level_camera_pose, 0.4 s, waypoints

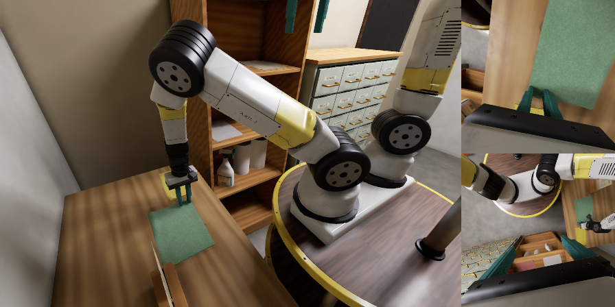R 219 5 712, 0 100 0, -86 0 -51, 110. L -177 599 598, 0 100 -1, -86 0 -51, 24. Camera 1363, 1 53 85, 100 -1 0
R555501428500600500414500449110 L456650399500600499414500449024

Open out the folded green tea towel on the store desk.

L455650399500600500414500449018
